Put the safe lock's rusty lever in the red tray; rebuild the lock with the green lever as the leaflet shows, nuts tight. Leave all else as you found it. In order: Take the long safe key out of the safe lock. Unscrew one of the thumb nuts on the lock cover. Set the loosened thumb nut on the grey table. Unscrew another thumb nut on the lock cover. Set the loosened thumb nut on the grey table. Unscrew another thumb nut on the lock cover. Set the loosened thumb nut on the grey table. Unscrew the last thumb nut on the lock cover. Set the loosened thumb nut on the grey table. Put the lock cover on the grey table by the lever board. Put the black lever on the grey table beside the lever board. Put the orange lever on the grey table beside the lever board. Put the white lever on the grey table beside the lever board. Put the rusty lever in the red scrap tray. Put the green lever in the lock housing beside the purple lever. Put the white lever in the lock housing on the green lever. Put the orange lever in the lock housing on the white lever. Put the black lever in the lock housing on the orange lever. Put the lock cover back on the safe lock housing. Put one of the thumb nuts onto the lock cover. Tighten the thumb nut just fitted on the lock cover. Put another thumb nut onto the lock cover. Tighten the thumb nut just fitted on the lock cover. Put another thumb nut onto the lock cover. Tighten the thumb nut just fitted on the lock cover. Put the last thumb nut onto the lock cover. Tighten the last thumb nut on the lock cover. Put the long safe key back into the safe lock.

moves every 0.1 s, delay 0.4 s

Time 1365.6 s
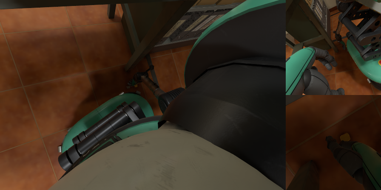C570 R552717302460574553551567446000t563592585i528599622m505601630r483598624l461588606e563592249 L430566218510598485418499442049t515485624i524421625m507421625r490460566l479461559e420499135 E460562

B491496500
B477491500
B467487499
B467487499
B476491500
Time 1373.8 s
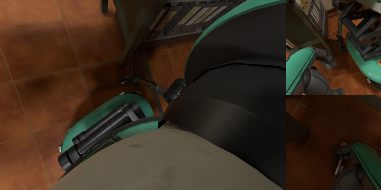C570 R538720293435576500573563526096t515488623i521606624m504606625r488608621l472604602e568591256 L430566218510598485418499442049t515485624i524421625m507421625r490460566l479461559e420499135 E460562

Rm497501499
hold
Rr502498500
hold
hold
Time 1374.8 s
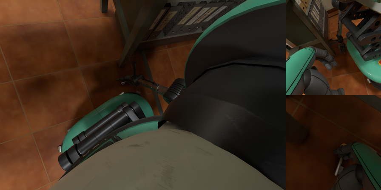C570 R538720293435576500573563526096t515488623i521606624m504606625r487607622l472604602e568591256 L430566218510598485418499442049t515485624i524421625m507421625r490460566l479461559e420499135 E460562

Rm497502499
hold
hold
hold
hold
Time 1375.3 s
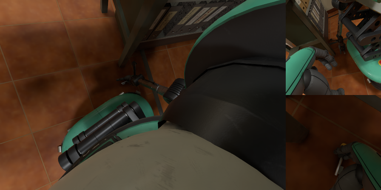C570 R538720293435576500573563526096t515488623i521606624m504606625r487607621l472604602e568591256 L430566218510598485418499442049t515485624i524421625m507421625r490460566l479461559e420499135 E460562

Rm497502500r504497501
hold
hold
hold
hold
hold
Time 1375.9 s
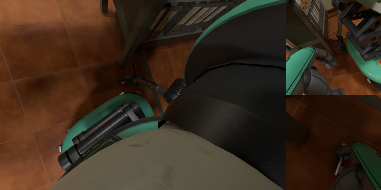C570 R538720293435576500573563526096t515488623i521606624m504606625r487607621l472604602e568591256 L430566218510598485418499442049t515485624i524421625m507421625r490460566l479461559e420499135 E460562

hold
Rr504496501
hold
hold
Rm497503500
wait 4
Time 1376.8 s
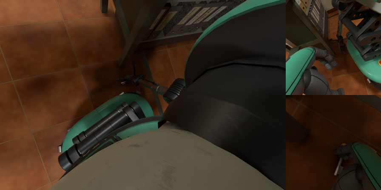C570 R538720293435576500573563526096t515488623i521606624m504606626r487607622l472604602e568591256 L430566218510598485418499442049t515485624i524421625m507421625r490460566l479461559e420499135 E460562

Rm498503499
Rm501499500r499501499
Rm502498500r498503499
Rr497503499
hold
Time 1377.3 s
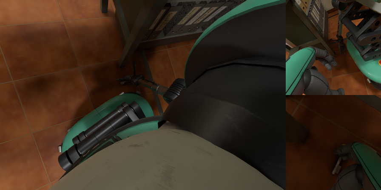C570 R538720293435576500573563526096t515488623i521606624m502609625r490604623l472604602e568591256 L430566218510598485418499442049t515485624i524421625m507421625r490460566l479461559e420499135 E460562

Rm500499500r499501500
Rm500499500
hold
hold
hold
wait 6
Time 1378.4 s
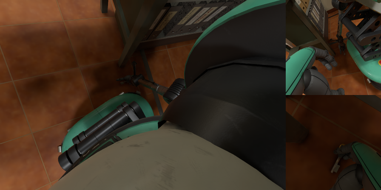C570 R538720293435576500573563526096t515488623i521606624m504606625r487607622l472604602e568591256 L430566218510598485418499442049t515485624i524421625m507421625r490460566l479461559e420499135 E460562

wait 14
R493500500501500501500
R486501501
R481501502501499502500
R480501502
R481500502501500501500
R481500503501500502500
R485501502
R490502501501500501500
R495503500
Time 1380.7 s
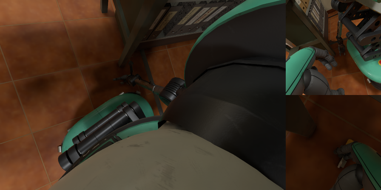C570 R530721293433574501571564528096t515488623i521606624m504606625r487607622l472604602e562592257 L430566218510598485418499442049t515485624i524421625m507421625r490460566l479461559e420499135 E460562

R499504500
R499504501
R499505500
hold
hold
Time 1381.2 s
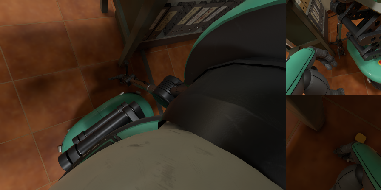C570 R524722294431573502570565529096t515488623i521606624m504606625r487607622l472604602e557593260 L430566218510598485418499442049t515485624i524421625m507421625r490460566l479461559e420499135 E460562

hold
hold
hold
hold
B498501498
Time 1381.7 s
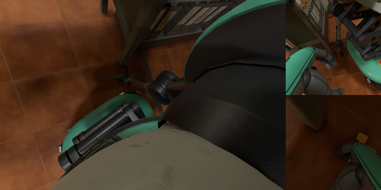C570 R524723294432573502570565529096t515488623i521606624m504606625r487607622l472604602e553593262 L430566218510598485418499442049t515485624i524421625m507421625r490460566l479461559e420499135 E460562

B496502496
B495503493
B494504492
B492505490
B492505490
B492505489
B492505490
B492505490
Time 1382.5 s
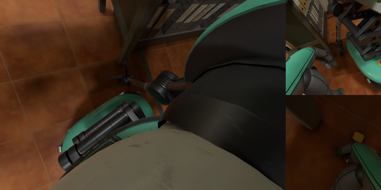C570 R524723294432573502570565529096t515488623i521606624m504606625r488606622l472604602e554593261 L430566218510598485418499442049t515485624i524421625m507421625r490460566l479461559e420498135 E460562

B493505492
B495504493
B496502495
hold
B497497493
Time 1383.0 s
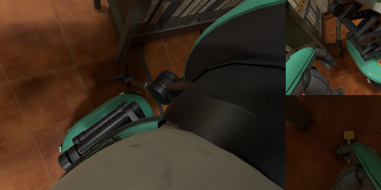C570 R524723294432573502570565529096t515488623i521606624m504606625r488607622l472604602e554593262 L430566218510598485418499442049t515485624i524421625m507421625r490460566l479461559e420499135 E460562

B492491481
B487487471
B488488473
hold
hold
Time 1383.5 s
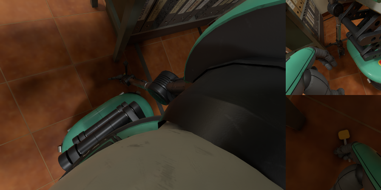C570 R524723294432573502570565529096t515488623i521606624m504606625r487607622l472604602e556593262 L430566218510598485418500442049t515485624i524421625m507421625r490460566l479461559e421498136 E460562

R500500500
hold
hold
hold
hold
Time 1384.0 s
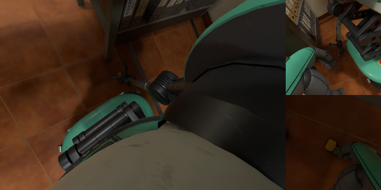C570 R524723294432573502570565529096t515488623i521606624m504606625r487607622l472604602e554593262 L430566218510598485418500442049t515485624i524421625m507421625r490460566l479461559e420498135 E460562

R499493499
R498487499
R500487500500503500500
R501491501499506501500
R504495502499509502500
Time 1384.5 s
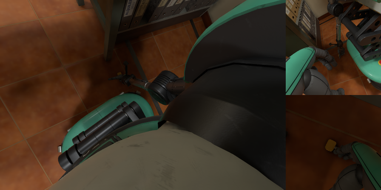C570 R524723294432573502570565529096t515488623i521606624m504606625r487607622l472604602e555593260 L430566218510598485418499442049t515485624i524421625m507421625r490460566l479461559e420499135 E460562

R506497504499512502500
R506498503498514502500
R507498504498514503500
R507497504498514503500
R507497504498514502500
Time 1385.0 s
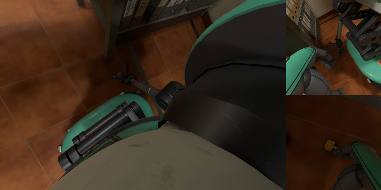C570 R525718295431572508572566521096t515488623i521606624m504606625r487607622l472604602e561592253 L430566218510598485418499442049t515485624i524421625m507421625r490460566l479461559e420499135 E460562

R507497503498515502500
R507498503498515502500
R506497504498514502500
R506497504498514502500
R506497503498514502500
